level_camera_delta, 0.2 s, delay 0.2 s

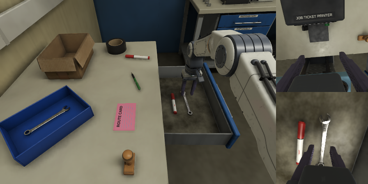R 219 583 580, -1 100 0, 100 1 3, 36. L -90 186 -58, 0 100 0, 4 0 100, 80. Camera 1348, -4 70 72, 100 5 0

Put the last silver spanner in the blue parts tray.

R500509501501500500500 L500500500
